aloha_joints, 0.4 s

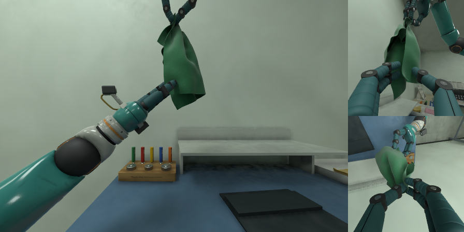R joints 128 36 -51 60 91 -105 -29, 509 -2 1375, 41 23 -88, -1 97 25, 0, tips 0 -6 147, 12 6 147, -12 5 148. L joints 33 15 -14 104 141 -28 -3, 499 15 1183, 35 -69 64, -91 -42 5, 22, tips 0 20 145, 12 -19 147, -12 -19 147. Torso joints 480. Base. Head 0 0. Camera 198 0 1108, 100 0 0, 0 -100 0
[0.579, 0.267, -0.242, 1.816, 2.453, -0.488, -0.060, 0.17, 0.000, 0.020, 0.145, 0.012, -0.019, 0.147, -0.012, -0.019, 0.147, 2.226, 0.625, -0.891, 1.050, 1.586, -1.839, -0.508, 0.00, 0.000, -0.006, 0.147, 0.012, 0.006, 0.147, -0.012, 0.005, 0.148, 0.480, 0.000, 0.000, 0.000, 0.000, -0.001]

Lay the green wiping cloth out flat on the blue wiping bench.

[0.579, 0.268, -0.241, 1.817, 2.453, -0.488, -0.060, 0.06, 0.000, 0.012, 0.145, 0.012, -0.011, 0.147, -0.012, -0.011, 0.147, 2.227, 0.625, -0.891, 1.050, 1.586, -1.839, -0.508, 0.00, 0.000, 0.011, 0.138, 0.012, -0.008, 0.141, -0.012, -0.010, 0.141, 0.480, 0.000, 0.000, 0.000, 0.000, 0.000]
